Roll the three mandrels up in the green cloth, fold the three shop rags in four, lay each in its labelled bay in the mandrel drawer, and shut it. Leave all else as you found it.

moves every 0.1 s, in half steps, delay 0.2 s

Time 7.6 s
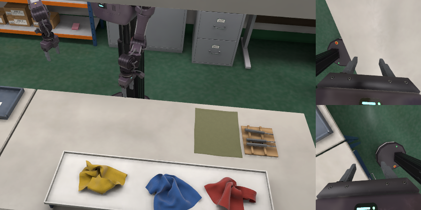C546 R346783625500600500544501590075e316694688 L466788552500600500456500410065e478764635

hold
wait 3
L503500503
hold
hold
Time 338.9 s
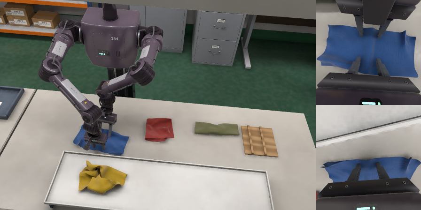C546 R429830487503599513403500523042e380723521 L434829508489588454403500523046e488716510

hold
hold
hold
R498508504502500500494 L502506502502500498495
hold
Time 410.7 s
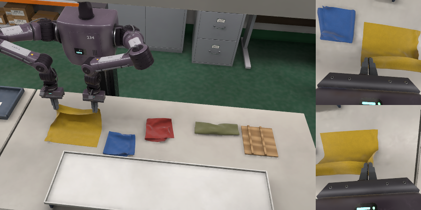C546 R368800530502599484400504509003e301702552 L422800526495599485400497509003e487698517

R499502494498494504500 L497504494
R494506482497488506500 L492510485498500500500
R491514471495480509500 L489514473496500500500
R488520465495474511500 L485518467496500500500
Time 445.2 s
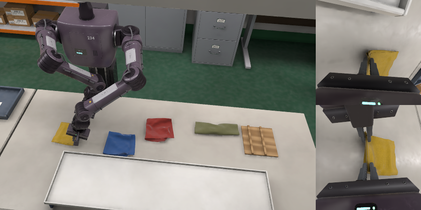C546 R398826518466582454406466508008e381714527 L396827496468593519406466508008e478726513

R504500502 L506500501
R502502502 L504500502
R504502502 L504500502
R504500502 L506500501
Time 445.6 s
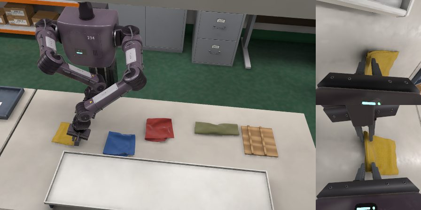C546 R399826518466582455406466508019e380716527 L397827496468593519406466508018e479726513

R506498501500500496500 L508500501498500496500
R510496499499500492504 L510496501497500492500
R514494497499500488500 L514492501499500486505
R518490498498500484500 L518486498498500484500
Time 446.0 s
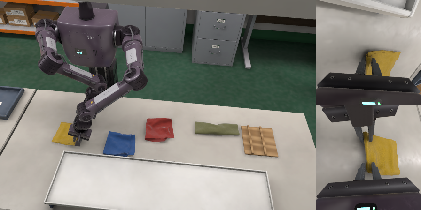C546 R401826518467583454406467508019e380716526 L399827496469593518406467508018e479725513

R518480500498500482500 L518478498498500484500
R514470501498500484508 L516468500498500484508
R512460501498500484500 L512460503500500484500
R508454501499500486500 L510456501500500484500
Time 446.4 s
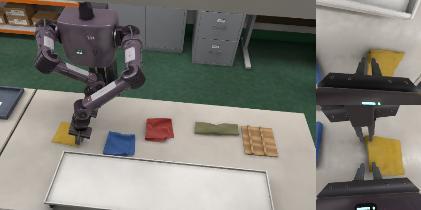C546 R405823517477586454403478509027e375711525 L403824495480597517403478508021e476720512

R506460499499500488500 L506462501499500488500
R502470502499500492503 L506470503499500492503
R484478504501500494500 L522478504495496494500
R466482505502500496504 L541480506493490495500
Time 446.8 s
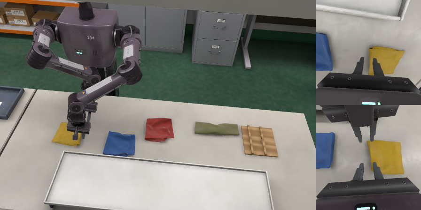C546 R407815517485587453401488509030e368705525 L405815495490598516401488508029e474715512

R445480510504500496500 L563474508489484493500
R431474511506500495503 L579466510487478493500
R423470514506500495500e399460518 L586462511487476493500
R421468514506500495504e392460529 L587460509485478491503
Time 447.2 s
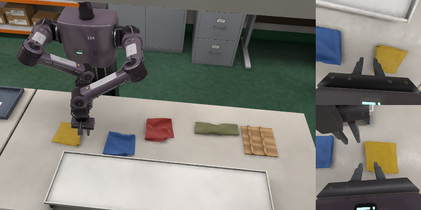C546 R398810518489589455401492509037e353699526 L416810496493599509400493500029e487710514

R423470512505502493500e385466540 L587460507485478491500
R425472510505502493503e371486551 L587460509485476491504
R425472512508500495500e356514567 L587462509487476491500
R427472513508500495500e358530583 L583466508487478491500
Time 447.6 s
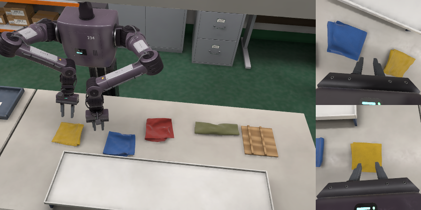C546 R381803520493591459400496509044e328693534 L435801498498600497402497482030e504705522

R441478512504502496500e393524577 L569470507489482493500e544474536
R457484508502502498500e430520561 L549476505491488495500e525468528
R478490504502500500500 L526486503e509480513
R494496501500500500505 L510496501500498500504e500494502
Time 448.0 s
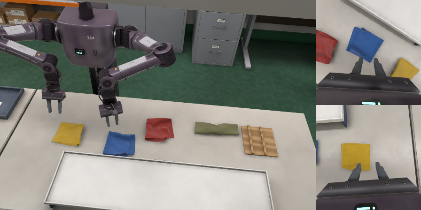C546 R365798522496593463400500509043e303698551 L453794499504599487406500467033e515699530

R500500500500500500500
R500500502
hold
R500498504500500500496 L498498504500500498504
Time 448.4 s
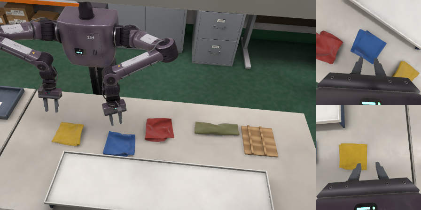C546 R365798522497593463400500509049e302698552 L454793499504599487406500466033e516698531

L498498504500500498497
L500500502500500500500
R500498500500500500507 L500500502
hold
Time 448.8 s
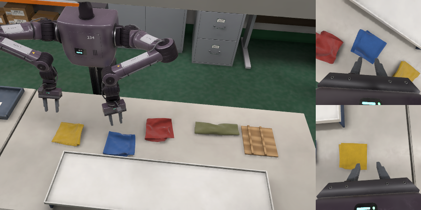C546 R365797523497593463400500509048e302698552 L454793499505599487406500466034e515698530

hold
L500498502
R500500502
B498500500
B493500500
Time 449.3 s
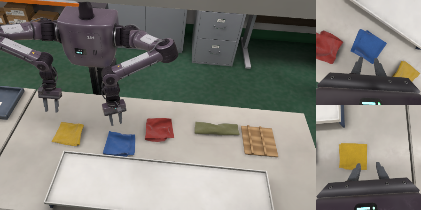C546 R365797522497593463400500509045e302698552 L454793499505599487406500466034e515698531

B484500500
B475499500
B468499500
R501496508 B461500500
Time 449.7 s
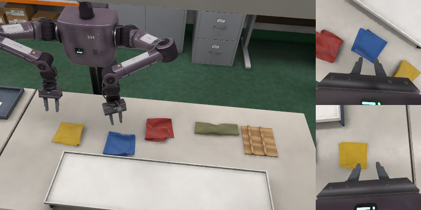C546 R365798526497593464400500509045e303698558 L454794503505599488406500466034e516698537

B454500499
B448499499
B443499500
B439499500
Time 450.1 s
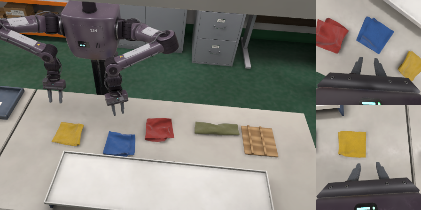C546 R367797548496593463400500509045e304698578 L456793525505599487406500466034e518698557

B435499500
B433499500
B431499500
B431499500
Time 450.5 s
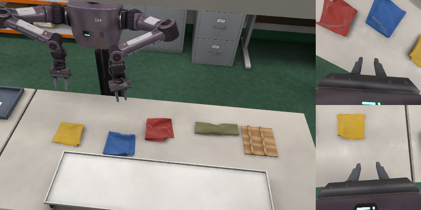C546 R369797577497593463400500509045e307698606 L459793553505599487406500466034e520698585

B431499500
B433499500
B436499500
B439499500
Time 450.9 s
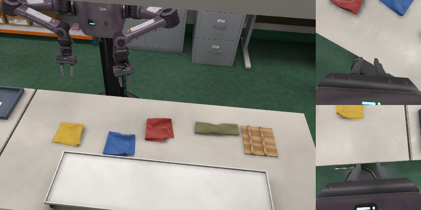C546 R372797604497593463400500509045e309698637 L461793580505599487406500466034e523698615

B443499500
B449499500
B455499500
B461499500
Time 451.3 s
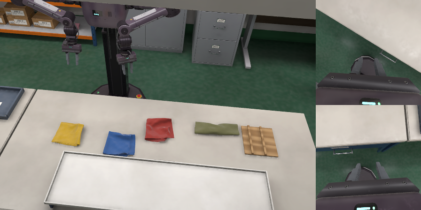C546 R374797630497593463400500509045e312698662 L463793606505599487406500466034e525698640

B468500500
B476500500
B485500500
B493500500
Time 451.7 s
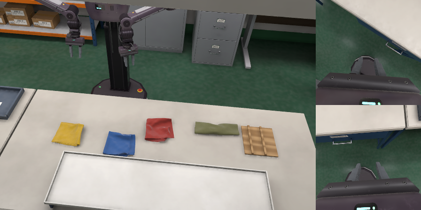C546 R375797646497593463400500509045e313698677 L465793623505599487406500466034e526698655

hold
hold
hold
hold
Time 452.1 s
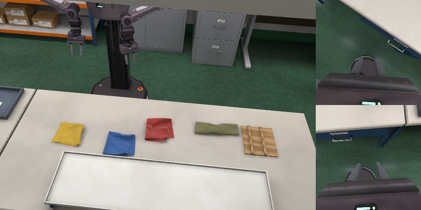C546 R376798648497593463400500509045e313698678 L465794625505599487406500466034e526698657

R508504501496504496500
R515512492493510495503
R523520486491518491500
R530524481489522487500
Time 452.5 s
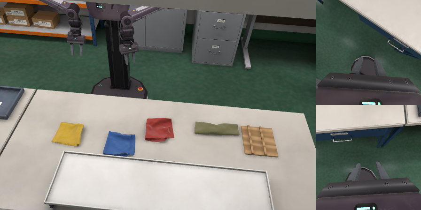C546 R377799648497592461401502512045e314699676 L465793625505599487406500466034e526698657

R532526479487522487500
R532526479487522487497
R532524481486524485500
R530524483487524487500
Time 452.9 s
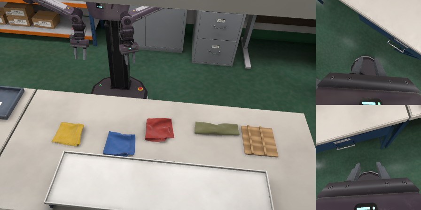C546 R383804643498589454404512526048e321705668 L465793625505599487406500466034e526698657

R530526483487522487500
R530526481487522487495
R528526481487524487500
R528526481487524487500
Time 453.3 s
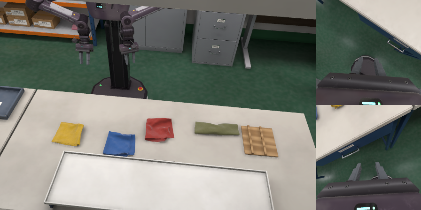C546 R390810639498584446412524541042e330713661 L465793625505599487406500466034e526698657

R528526481486522485500
R528528483486522485500e538540482
R526528481487522487503
R526528479487522487500
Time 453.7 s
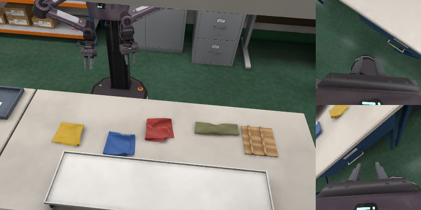C546 R397817633496578438426539554042e339722656 L465793625505599487406500466034e526698657

R528530477486522483500
R530532475486520481495
R528532477488518481500
R526530479488516479500
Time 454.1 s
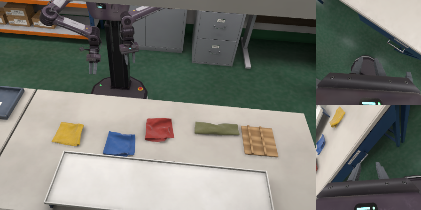C546 R403824627494572431441553561045e346732655 L465793625505599487406500466034e526698657

R526532477488516479505
R526534475488516479500
R525532473486516479500
R523532473486516479500
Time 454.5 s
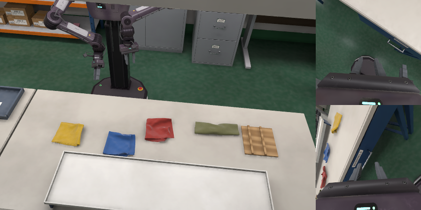C546 R409831622495567426456565562039e351737654 L465793625505599487406500466034e526698657

R524534475488516479500
R524536475488516479500
R523538473488516479500
R523536473488516479500
